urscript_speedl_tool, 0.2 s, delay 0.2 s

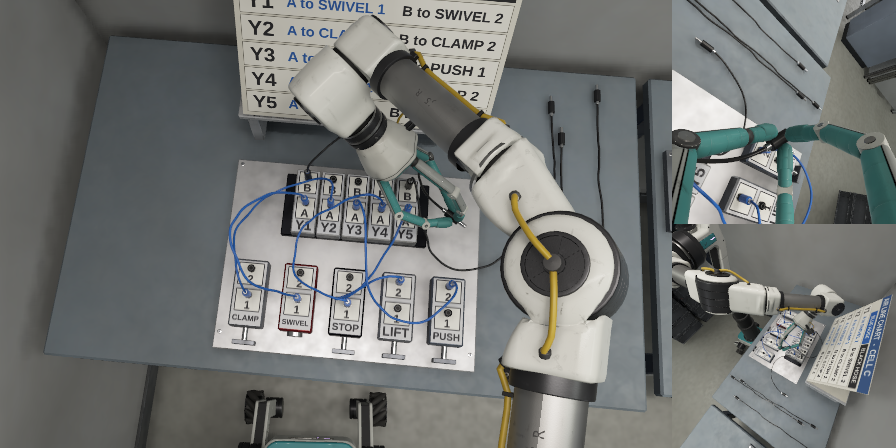R 171 862 231, 64 67 -37, -14 -37 -92, 9, tips 0 -14 199, 7 4 198, -9 6 199. Base. Camera 1083, -1 97 24, 100 1 0

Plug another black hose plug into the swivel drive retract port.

speedl(in_tool([-0.046, 0.065, -0.031, -0.40, -0.21, 0.39]), a=5)
rq_move(255)
set_thumb([0.000, 0.000, 0.000])
set_index([0.000, 0.000, 0.000])
set_middle([0.000, 0.000, 0.000])
set_base([0.000, 0.000, 0.00])
